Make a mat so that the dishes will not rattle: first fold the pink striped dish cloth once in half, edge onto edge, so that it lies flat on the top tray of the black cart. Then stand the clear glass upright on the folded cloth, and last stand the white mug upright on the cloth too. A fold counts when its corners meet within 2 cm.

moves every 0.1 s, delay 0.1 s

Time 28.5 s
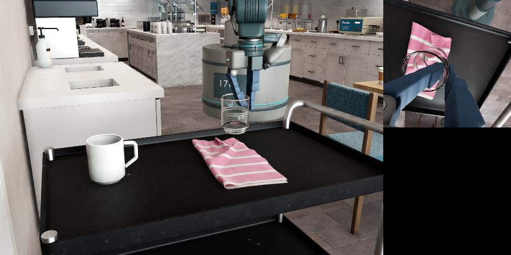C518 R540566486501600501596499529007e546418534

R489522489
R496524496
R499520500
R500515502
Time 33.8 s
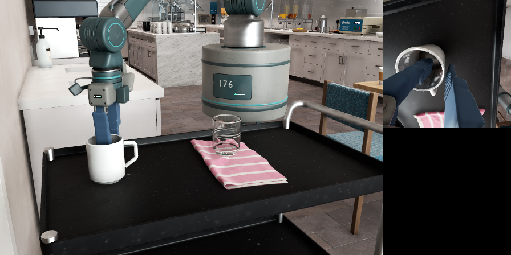C518 R456579451500600501515499599033e501466521

hold
hold
R501499501
R501499501500500500468
hold
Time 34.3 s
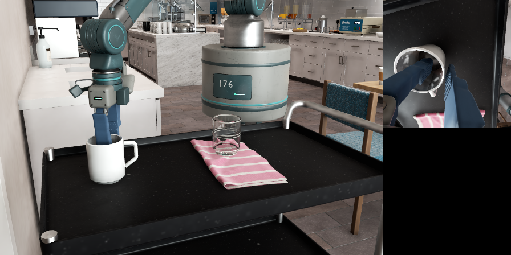C518 R456580451500600501515499599033e501467521

hold
hold
hold
hold
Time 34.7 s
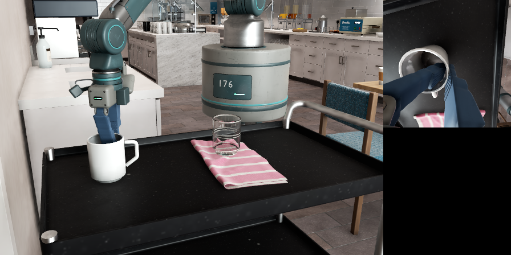C518 R456580451500600500515500599005e501467521

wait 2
R502493501
R504482502
R509470501
R516464502
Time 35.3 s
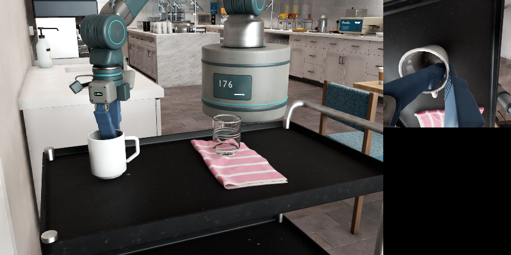C518 R458574451500600501515499599005e502461522

R528470503
R542482504
R552493504
R556497504
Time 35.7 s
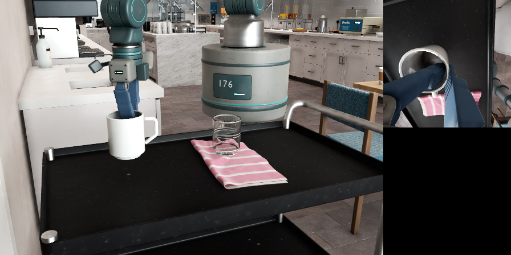C518 R471566452500600500515500599005e508450523

R557498505
R557497506
R556497506
R556498505
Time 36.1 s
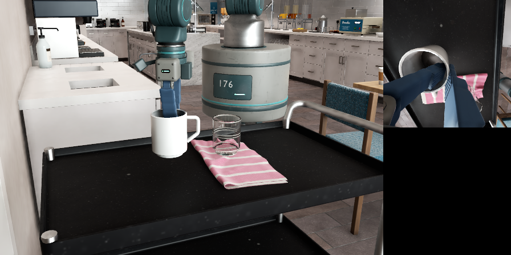C518 R498566454500600501515499599005e523439522

R556498505
R555498506
R554497506
R553499505
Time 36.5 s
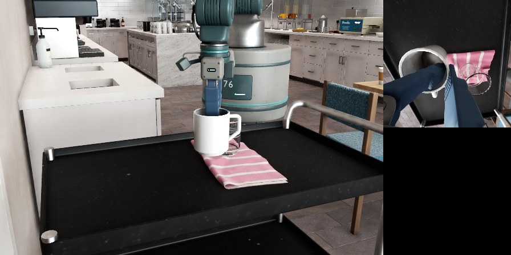C518 R519566456499600501515499599005e533435522

R545505504
R530515503
R515522503
R505523502
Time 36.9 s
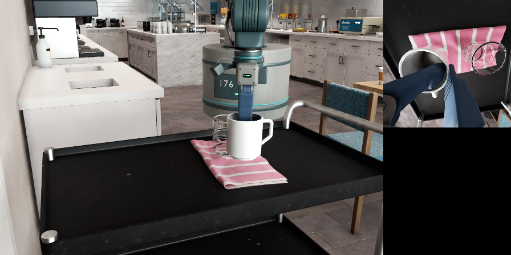C518 R536571457500600501515499599005e543434521

R502519502
R501513501
R500507501
R499502501
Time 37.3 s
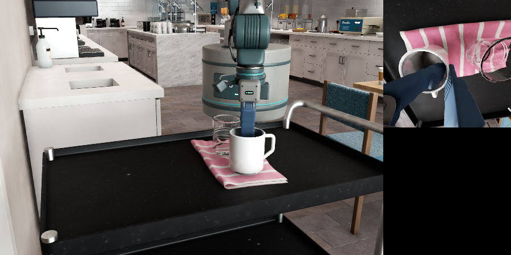C518 R537579457500600501515499599005e544440517

hold
hold
R499500501500500500526
hold
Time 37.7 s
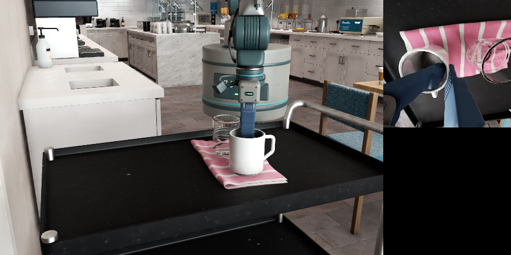C518 R537579457500600500515500599005e544440517

hold
hold
R500499502
hold
R500494502
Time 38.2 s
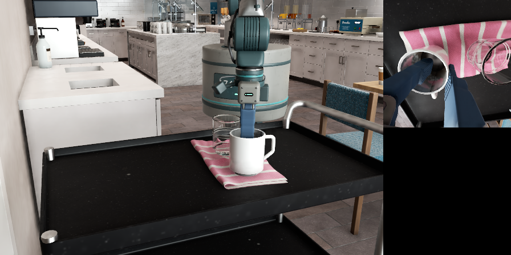C518 R537580457500600500515500599032e544440517

R500486503
R500476504
R500466503
R500460506
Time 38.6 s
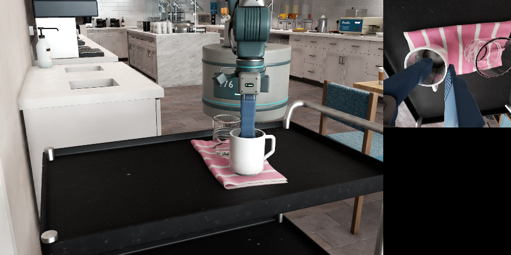C518 R537573458500600500515500599032e544437519

R501458512
R502458519
R502458524
R502462524
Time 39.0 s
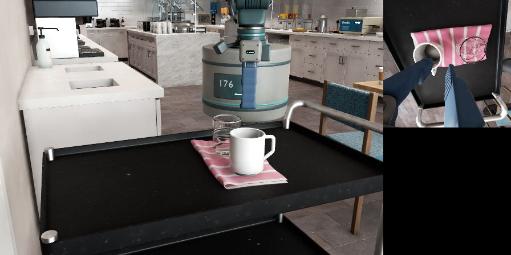C518 R538555463500600500515500599032e545424528

R502469520
R501480513
R500490506
hold
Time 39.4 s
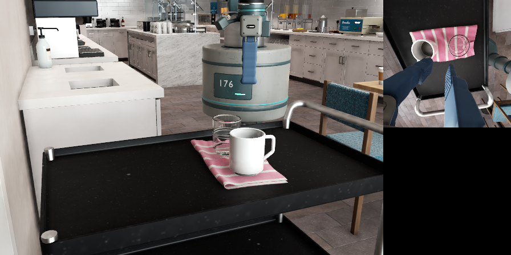C518 R539544470500600500515500599032e546413539

R500499501
hold
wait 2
R498499502
hold
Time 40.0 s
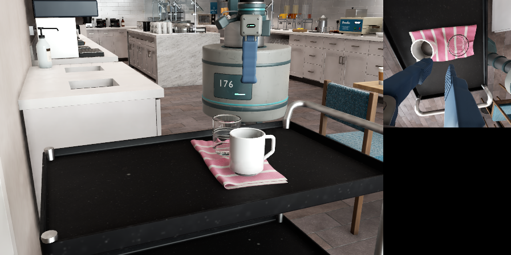C518 R539544470500600500515500599032e546413539

hold
R500498502
hold
hold
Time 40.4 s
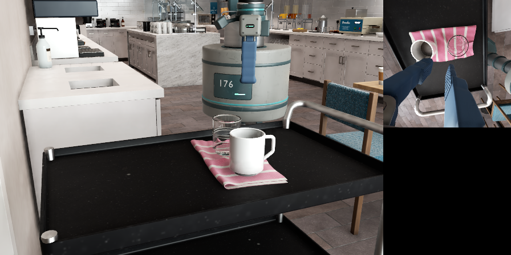C518 R538544470500600500515499599032e546413539

hold
hold
hold
hold
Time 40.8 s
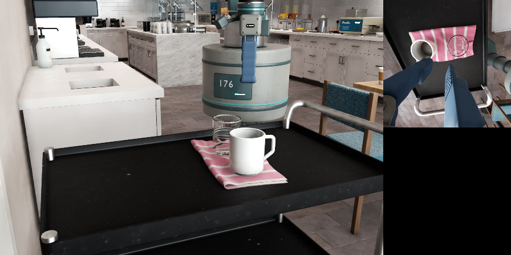C518 R538544470500600500515500599032e546413539

hold
hold
hold
hold
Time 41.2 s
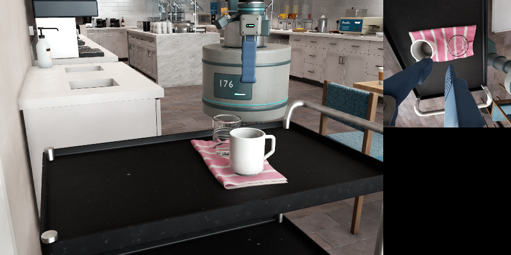C518 R538544470500600500515500599032e546413539

done
